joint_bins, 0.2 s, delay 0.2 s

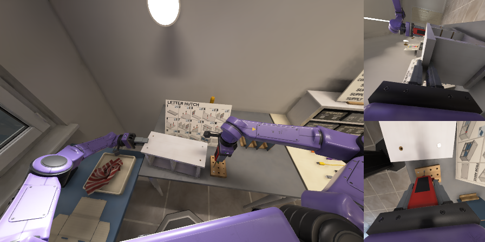R joints 106 74 62 133 58 92 -41, 371 -250 195, 0 2 -100, 95 -30 -1, 46. L joints 76 28 50 48 61 -109 -7, 531 119 164, -24 -97 0, 0 0 -100, 16. Torso joints 844. Base. Head -10 48. Camera 127 -14 758, 66 -12 -74, -17 -98 0

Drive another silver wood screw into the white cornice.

128 128 128 128 128 127 128 98 128 128 128 128 128 128 128 0 128 128 128 128 128 128
